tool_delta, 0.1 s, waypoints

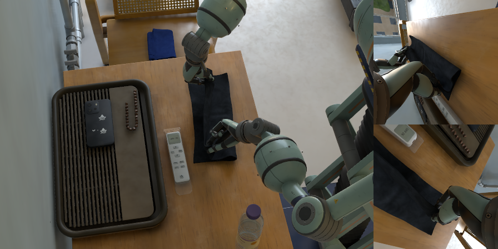R 70 1532 1196, 63 74 24, -77 64 6, 0, tips 14 39 125, 23 49 125, 7 51 126, -10 43 56. L 71 1538 948, -74 62 -25, 4 -33 -94, 0, tips 16 -41 125, 25 -52 126, 7 -49 127, -10 -43 56. Camera 1578, 0 83 56, 100 0 0

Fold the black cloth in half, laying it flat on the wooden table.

R500499502501499499500t506537480i495483492m497482488r500499501 L504500496500500502500t503463480i494517491m497519487r500500500
